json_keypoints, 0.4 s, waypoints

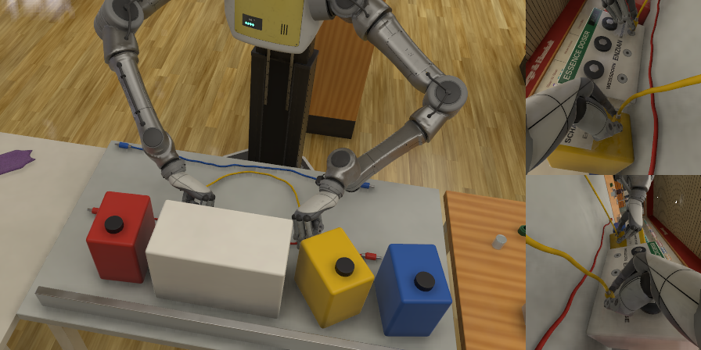R 759 52 58, 64 21 -74, -12 98 18, 5, tips 16 34 135, 17 62 136, 7 49 68, -11 47 60. L 711 335 56, 62 28 -73, -69 64 -34, 4, tips 16 -35 135, 18 -62 135, 7 -49 68, -12 -47 60. Base. Camera 1415 421 1076, -65 -20 -74, -34 94 5
{"right": {"points": [681.7, 27.1, 146.2, 760.0, 40.2, 55.3, 757.1, 64.8, 59.9], "thumb": [15.8, 34.1, 134.7], "index": [17.4, 62.2, 136.0], "middle": [7.2, 48.8, 67.5], "ring": [-11.0, 46.8, 60.0]}, "left": {"points": [636.2, 301.2, 143.5, 702.3, 342.6, 51.5, 718.9, 327.3, 59.7], "thumb": [16.0, -35.4, 134.7], "index": [17.6, -62.2, 135.3], "middle": [7.1, -49.0, 67.7], "ring": [-11.6, -47.2, 60.3]}, "base": [0.0, 0.0, 0.000]}

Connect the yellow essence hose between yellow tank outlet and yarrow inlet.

{"right": {"points": [696.4, 29.5, 144.0, 774.4, 44.7, 53.5, 772.1, 64.2, 57.1], "thumb": [19.8, 64.7, 122.1], "index": [23.0, 32.6, 121.4], "middle": [6.9, 48.7, 67.2], "ring": [-11.0, 46.8, 60.2]}, "left": {"points": [653.5, 317.4, 142.6, 721.1, 358.9, 52.0, 735.1, 346.2, 58.9], "thumb": [21.0, -73.4, 116.7], "index": [24.5, -27.5, 116.6], "middle": [7.0, -48.9, 67.8], "ring": [-11.8, -47.1, 59.6]}, "base": [0.1, 0.0, 0.000]}
